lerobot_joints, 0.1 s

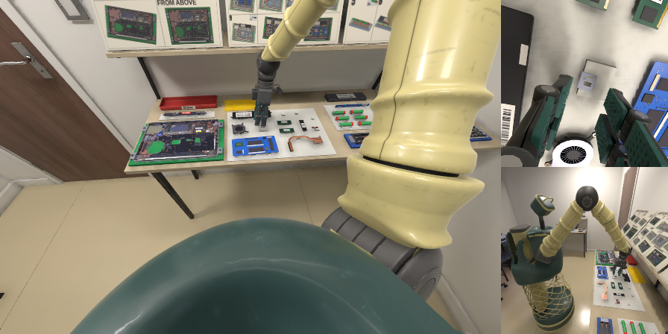R joints 147 23 -2 110 -17 -43 -68, 661 -361 48, -9 15 -99, -92 38 14, 37. Torso joints 506. Base. Head -27 54. Camera 115 -34 541, 53 -27 -81, -45 -89 0
{"j1.pos": 147.4, "j2.pos": 23.3, "j3.pos": -2.2, "j4.pos": 109.7, "j5.pos": -16.6, "j6.pos": -43.2, "j7.pos": -68.0, "grip.pos": 33, "t1.pos": 505.6, "forward.pos": 0.0, "left.pos": 0.0, "turn_left.pos": 0.0, "pan.pos": -27.0, "tilt.pos": 53.8}

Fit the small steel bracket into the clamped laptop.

{"j1.pos": 147.3, "j2.pos": 23.1, "j3.pos": -2.2, "j4.pos": 109.7, "j5.pos": -16.6, "j6.pos": -43.3, "j7.pos": -67.8, "grip.pos": 33, "t1.pos": 505.6, "forward.pos": 0.0, "left.pos": 0.0, "turn_left.pos": 0.0, "pan.pos": -27.0, "tilt.pos": 53.8}
